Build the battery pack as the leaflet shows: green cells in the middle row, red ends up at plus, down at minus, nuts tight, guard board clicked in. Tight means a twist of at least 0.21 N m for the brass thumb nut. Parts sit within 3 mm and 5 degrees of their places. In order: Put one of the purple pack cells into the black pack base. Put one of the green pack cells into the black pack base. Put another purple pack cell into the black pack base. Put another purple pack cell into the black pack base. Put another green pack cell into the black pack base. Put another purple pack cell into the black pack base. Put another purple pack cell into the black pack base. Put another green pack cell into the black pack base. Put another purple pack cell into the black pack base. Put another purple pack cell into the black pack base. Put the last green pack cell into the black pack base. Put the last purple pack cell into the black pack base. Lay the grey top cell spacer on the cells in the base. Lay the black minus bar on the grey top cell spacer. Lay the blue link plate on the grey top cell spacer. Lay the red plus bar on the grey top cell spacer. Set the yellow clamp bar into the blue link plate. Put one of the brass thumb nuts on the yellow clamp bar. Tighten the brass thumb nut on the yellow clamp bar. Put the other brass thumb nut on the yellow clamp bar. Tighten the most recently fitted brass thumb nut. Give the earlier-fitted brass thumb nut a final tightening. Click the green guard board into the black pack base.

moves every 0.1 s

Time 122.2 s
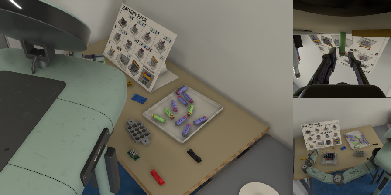C541 R442715568598508519481502598034e384696467

R501497500497500520500
R502497500496501525500
R502498500495501528500
R502498501494500530500
R502497501495500530500
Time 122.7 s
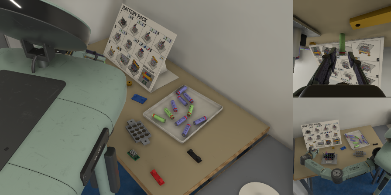C541 R443714568584551515481502598034e382672470

R502497501495500530500
R503498501495500530500
R503499501495500530500e533451514
R503499501495500530500
R503499501495500530500e540469516
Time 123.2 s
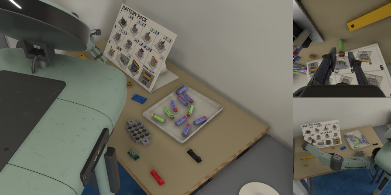C541 R444713569545589508481501598034e396646476

R503499501494500529500e540482516
R503500501495500526500e536493517
R503500500496500523500e530501515
R502500500497500516500
R501501500499500509500e511503506
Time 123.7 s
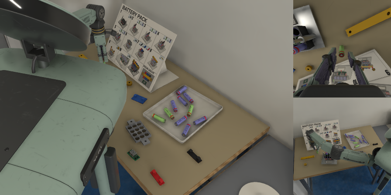C541 R445712569503600500480501598034e413642484

R500501500
hold
hold
hold
R500500499
R499500499499500500466
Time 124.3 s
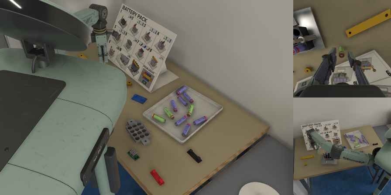C541 R445713569500600500480500598034e414643485

hold
R500500500500500500500
hold
hold
hold
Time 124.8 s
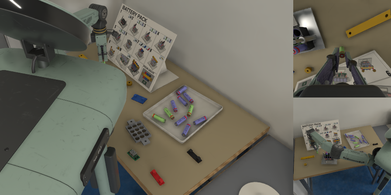C541 R445713569500600500480500598016e414643485

hold
hold
hold
R500496500
R500490499
R499477497500501500500
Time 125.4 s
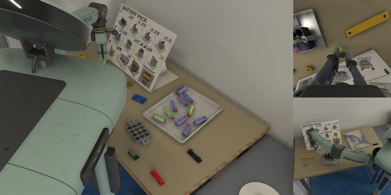C541 R445710569500600500480500598016e414642485

R498466492500503500500e494489493
R498458480500510500500e479492487
R496457466499517500500e466497482
R493458453499523500500e457498475
R493461444499528500500e458492469
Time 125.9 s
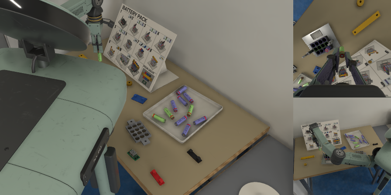C541 R443688552500600501509499600016e401638476

R494477448499526500500
R495494457498521500500
R497511474498514499500
R499519488498507499500
R500518496
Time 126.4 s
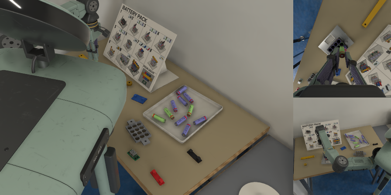C541 R442689536500600499536500593016e387637465

R500511499
hold
hold
hold
R501503500
R501506500501501501500
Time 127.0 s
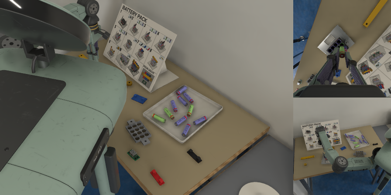C541 R442691536500600499536500593016e387638465

R501510499
R500514499
R500516500
R501517500
R501517500
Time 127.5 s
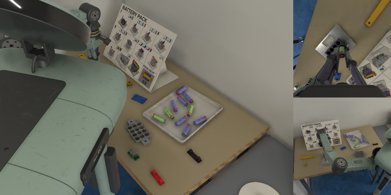C541 R442700536499600500536500593016e386642466

R501516500
R501512500
R500507499
hold
hold
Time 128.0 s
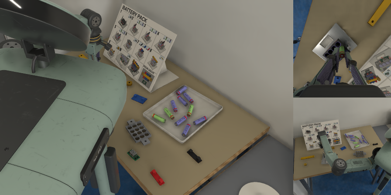C541 R442704536499600500536500593016e385644466

R500500500
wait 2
R501502500
R501505500
R500507500
R500506501500500500514
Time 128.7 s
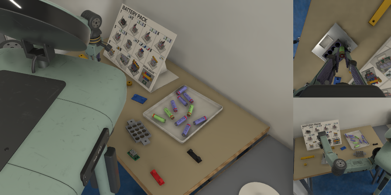C541 R442706536499600500536500593016e385644466

R500503500500500500507
R501501500
hold
R500500500
R499495500
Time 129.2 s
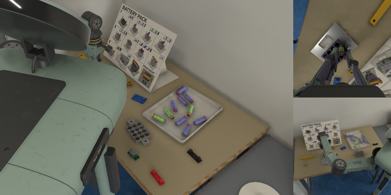C541 R443707536499600500536500593023e385645467

R500490500
R501484500
R501482500
R500483500
R499487500
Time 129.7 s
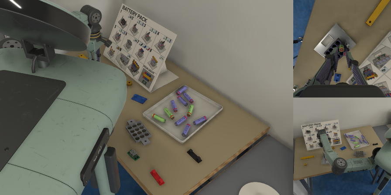C541 R443699536499600500536500593023e386641466

R499493500
hold
hold
hold
B498497499
B494491496
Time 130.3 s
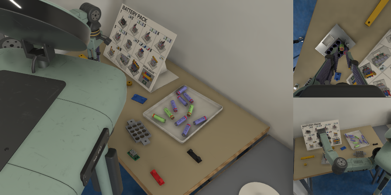C541 R443697536499600500536500593023e386641465

B489482492
B483473488
B479467486
B478466485
B480468485
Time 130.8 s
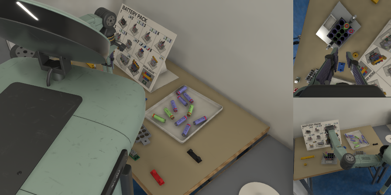C541 R462697522499600500540500591023e402641455

B483473488
B488481492
B494491496
R499501501500500499500
hold
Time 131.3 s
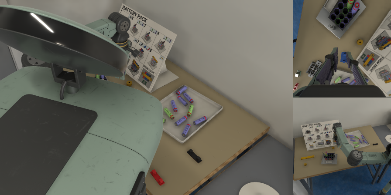C541 R473697514499600501543500590023e412641448

hold
hold
hold
hold
R504500498500503500505
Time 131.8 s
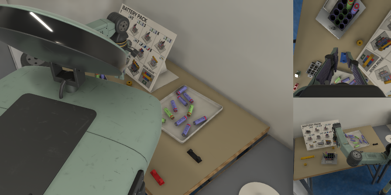C541 R473697514500600500543500590023e411641448

R510500494501507501500
R524499485502516502500
R538499478502526504500
R552499477502534506497
R561500479502539507500
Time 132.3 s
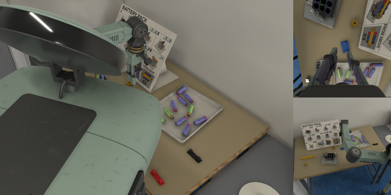C541 R492697505494600505577501564027e417639452

R562501486501541507500
R561502493500541507500
R559502501500541508500
R556504508500540509500
R557511516499540510500
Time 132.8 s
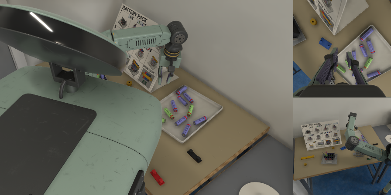C541 R523699505485598513598516493025e444640465

R558520523498539510500
R555529529498537510500
R550533532498535509500
R534532526498525507500
R521529518499516504500
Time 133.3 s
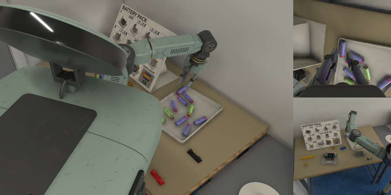C541 R548714519477596517574529440025e478651471

R509520510501507501500
R502511504
hold
hold
R499500501500500500500
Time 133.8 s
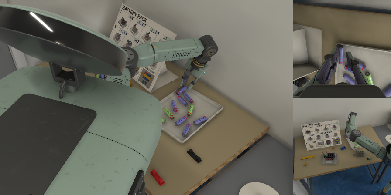C541 R549718521478596519572529437025e480654472

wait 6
R500500501
hold
hold
hold
R498503501500501500500
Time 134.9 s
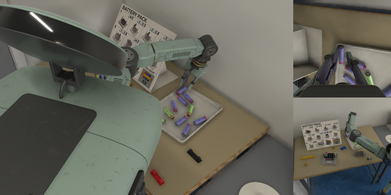C541 R549718521478596519572529437025e481655472

R496506503
R495509504500501500500
R496510504500501500500
R497510502500501500500
R499508501
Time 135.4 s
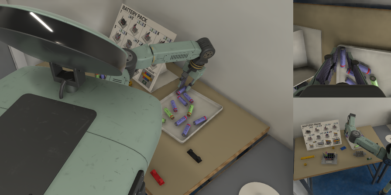C541 R547722523478596520570529435025e479657472

R500504500
hold
R500500500500500500475
R500500500
hold
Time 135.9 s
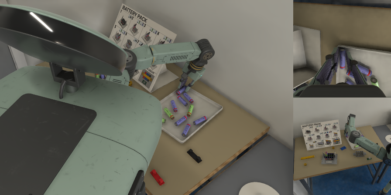C541 R547723523478596520570529435017e479657472

hold
hold
hold
R500499500
R500494500
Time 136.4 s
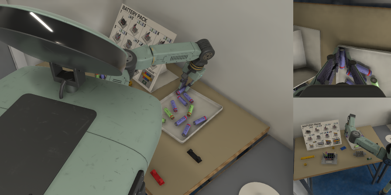C541 R547723523478596520570529435015e479657472

R500489500
R500486499
R501486499
R501491500
R500497500
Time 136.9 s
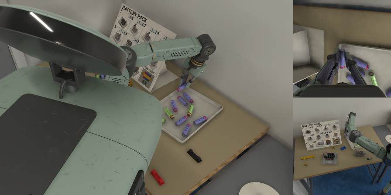C541 R547717522478596520570529435015e479654472

hold
hold
R502500498500498499500
R505500494500493497500
R512500485499484492500
R518500476497474488500
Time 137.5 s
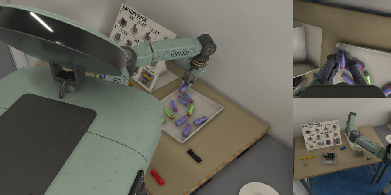C541 R550718519482597517579525444015e479655472

R524500467495465486500
R526501464494462486500
R524503467494466488500
R518507476494473491500
R510510487496485495500
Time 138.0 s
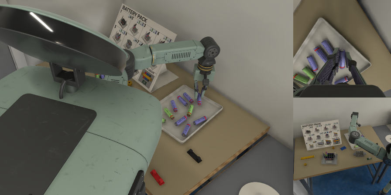C541 R562719503498600502600502499015e478658473

R504512495498494497500
R501509499
R500506500500500500515
R500502500500500500509
hold
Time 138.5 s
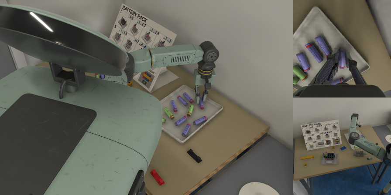C541 R563723502500600500600500504019e477660473

R499500501
hold
hold
R500500500
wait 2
R500495500
R500489498
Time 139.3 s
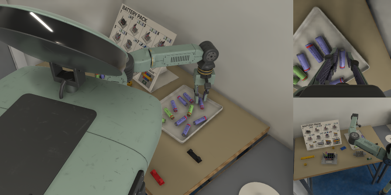C541 R563723502500600500600500504024e477660473

R500483489502500500500
R501482479504500501500
R501487472505500501500
R501494469505500500500
R500502477504500500500
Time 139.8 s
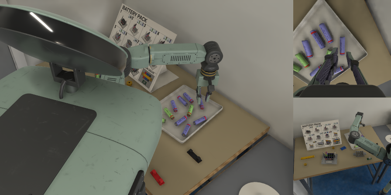C541 R563716491500600507600500504024e474654472

R500505488
R500507497
R500507499
R500505500
hold
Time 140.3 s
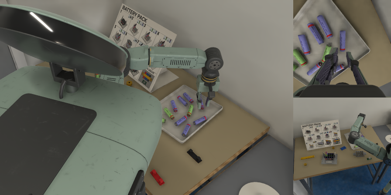C541 R563719488500600509600500504024e474654472

hold
hold
R500503501
R500507501
R501511501
R501512501
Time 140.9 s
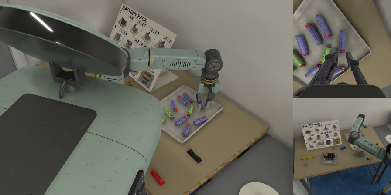C541 R563721488500600509600500504024e474656473

R500511501
R500508501
R500504501
hold
R500500500
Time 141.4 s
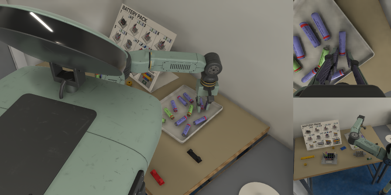C541 R563725489500600509600500504024e474657473

R500500500500501500475
hold
R500500500500500500500
hold
hold
